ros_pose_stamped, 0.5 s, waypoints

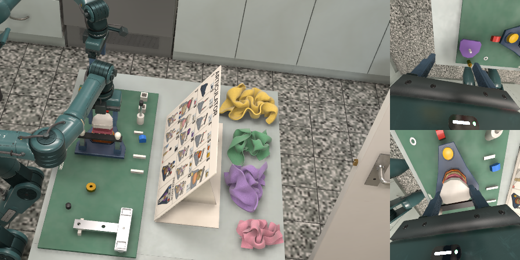R 451 48 105, 0 0 -100, 100 2 0, 63. L 395 298 122, 0 0 -100, -14 -99 0, 90. Base. Camera 672 -1226 1543, 4 66 -75, 99 6 10
right_pose: {position: {x: 0.4514, y: 0.0479, z: 0.1046}, orientation: {x: 0.699, y: 0.715, z: 0.001, w: 0.000}}
right_gripper: {position: 0.0633}
left_pose: {position: {x: 0.3954, y: 0.2975, z: 0.1220}, orientation: {x: 0.998, y: -0.068, z: 0.000, w: 0.000}}
left_gripper: {position: 0.0895}
base: {forward: 0.0000, left: 0.0000, turn_left: 0.000}

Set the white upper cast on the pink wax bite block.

right_pose: {position: {x: 0.4507, y: 0.0495, z: 0.1001}, orientation: {x: 0.702, y: 0.712, z: 0.001, w: 0.000}}
right_gripper: {position: 0.0534}
left_pose: {position: {x: 0.3953, y: 0.2975, z: 0.1221}, orientation: {x: 0.998, y: -0.068, z: 0.000, w: 0.000}}
base: {forward: -0.0001, left: -0.0002, turn_left: 0.000}
